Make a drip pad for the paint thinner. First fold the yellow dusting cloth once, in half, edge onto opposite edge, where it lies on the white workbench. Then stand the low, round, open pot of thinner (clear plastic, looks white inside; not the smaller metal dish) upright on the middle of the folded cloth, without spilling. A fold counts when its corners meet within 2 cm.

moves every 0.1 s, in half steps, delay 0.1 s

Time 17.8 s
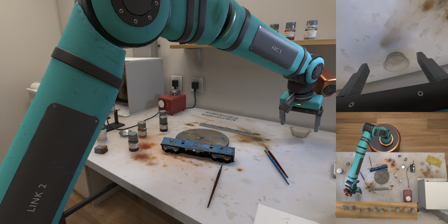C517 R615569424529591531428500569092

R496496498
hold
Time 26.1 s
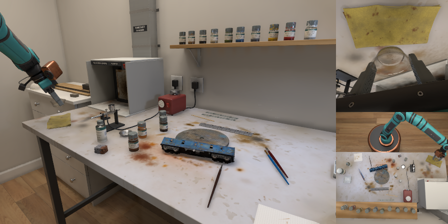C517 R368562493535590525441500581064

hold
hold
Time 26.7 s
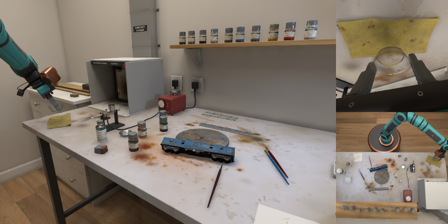C517 R365566493534590525441500580064

R506498498
hold
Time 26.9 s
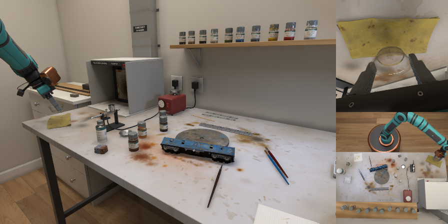C517 R365566493534591525441500580064

hold
R502496499
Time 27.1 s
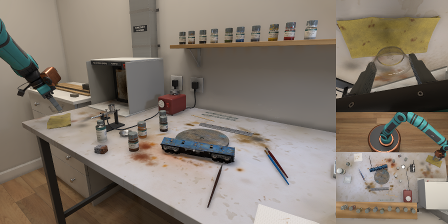C517 R366566493534591525441500580064

hold
hold
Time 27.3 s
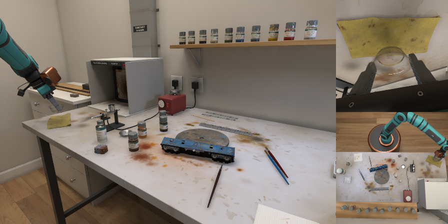C517 R366566493534591525441500580064

R503516500500502500500
R501534502
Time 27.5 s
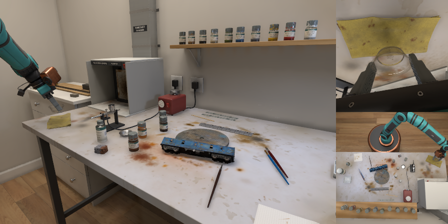C517 R366566493534591525441500580064

R501550502
R500548500
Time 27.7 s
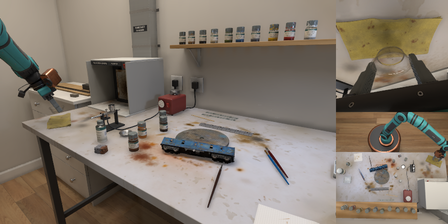C517 R366568493534591525441500581064

R502540499
R502530499
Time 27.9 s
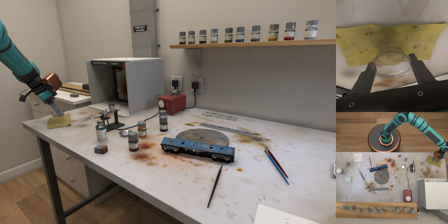C517 R366574494535590525441500581064

R502518499
R502510499
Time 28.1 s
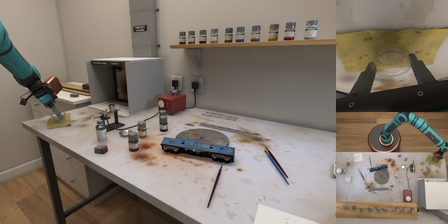C517 R365578494535590525441500581064

hold
hold
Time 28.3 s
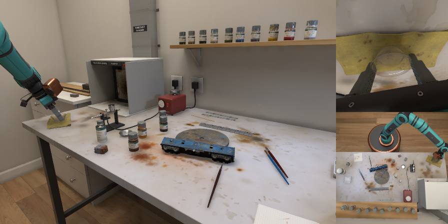C517 R365579494535590525441500581064

hold
R502496499500500500505
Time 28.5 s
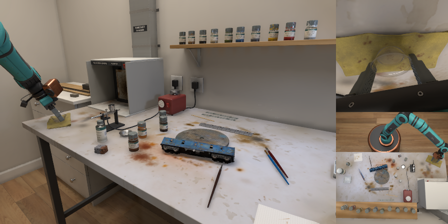C517 R365579494535590525441500581064

hold
hold
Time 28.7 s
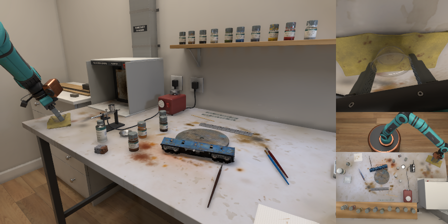C517 R365579494535590525441500581064

hold
R502498499501500502515
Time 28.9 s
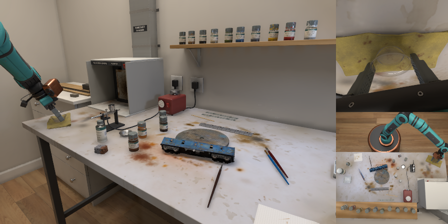C517 R365579494535590525441500581069

hold
R502494499
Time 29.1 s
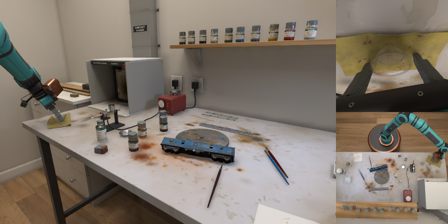C517 R365579494535591525441500581084

R499476496497500505500
R494452492491500512500
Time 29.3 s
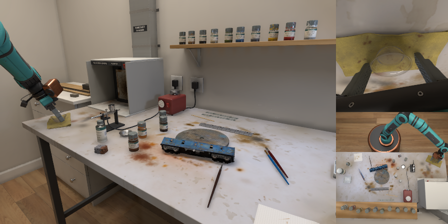C517 R365579494534591525441500581084

R486422486488500517500
R477400480486500518500
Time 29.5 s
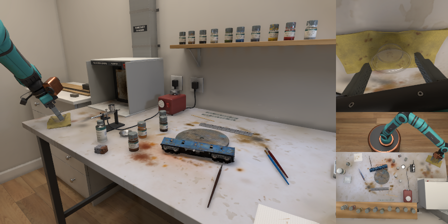C517 R365576493532592523441500581084

R469386474488500514500
R465384472492500509500
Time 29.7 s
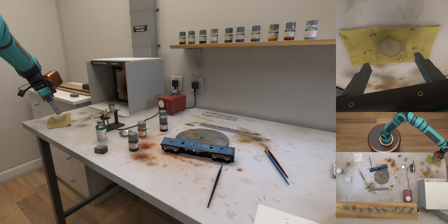C517 R363568492526595519441500581084

R466396473495500507500
R471418477
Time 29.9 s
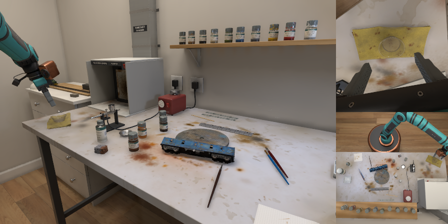C517 R359557489523596517441500581084

R482450484
R494476492
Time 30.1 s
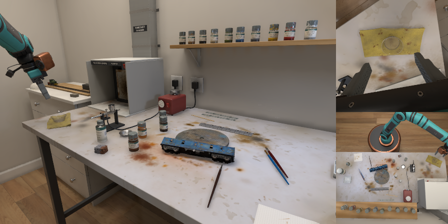C517 R356549487521596515441500581084

hold
hold
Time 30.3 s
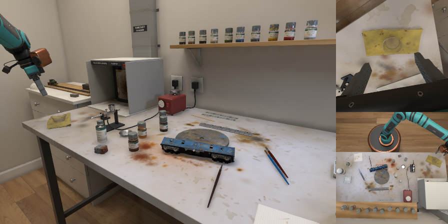C517 R355546486521596515441500581084

hold
hold
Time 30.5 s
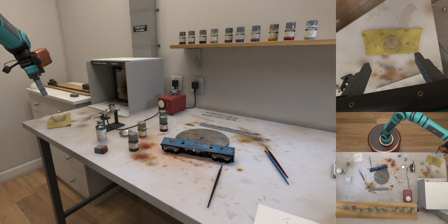C517 R355546486521596515441500581084

hold
hold
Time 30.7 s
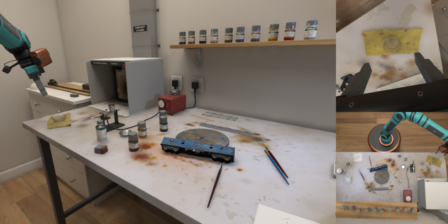C517 R355546486521596515441500581084

hold
hold
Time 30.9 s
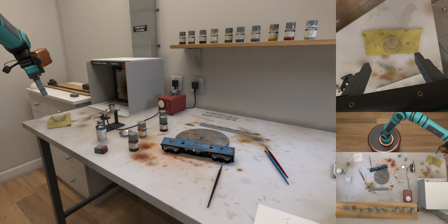C517 R355546486521596515441500581084

hold
hold
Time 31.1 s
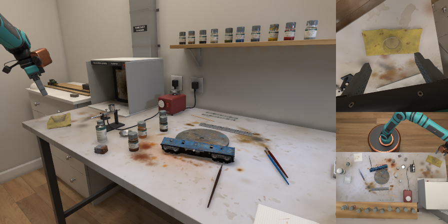C517 R355546486521596515441500581084

hold
hold
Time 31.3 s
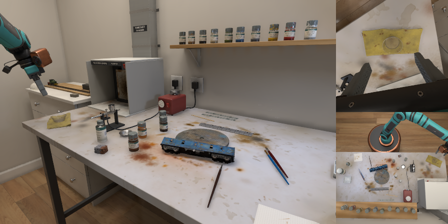C517 R355546486521596515441500581084

hold
hold
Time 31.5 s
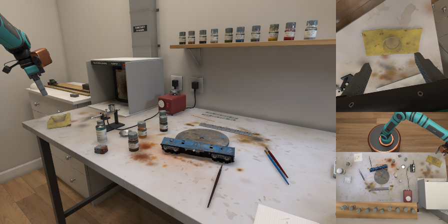C517 R355546486521596515441500581084

hold
hold
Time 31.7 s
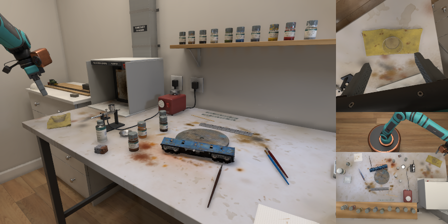C517 R355546486521596515441500581084

done
